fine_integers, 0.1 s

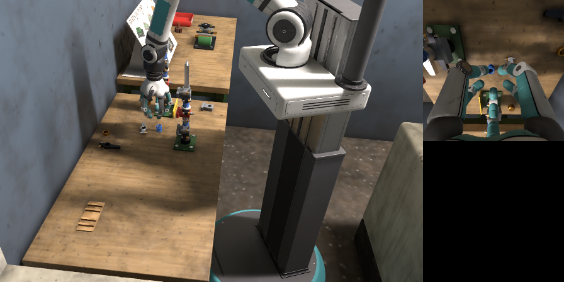R 417 -287 102, 0 0 -100, 26 -97 0, 39, tips 0 -28 146, 26 -9 147, 16 23 147, -16 22 146, -26 -9 147. Base. Camera 618 1004 937, -26 -76 -60, -96 28 6
41658,-28748,10242,-31102,-4118,-32,3934,0,-2783,14637,2608,-863,14670,1637,2269,14687,-1607,2195,14633,-2617,-852,14655,0,0,0

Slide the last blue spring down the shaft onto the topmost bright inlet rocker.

40434,-29920,8544,-31176,-3437,-19,3944,0,-2733,14632,2616,-897,14625,1613,2326,14634,-1636,2218,14646,-2621,-895,14641,-4,4,1
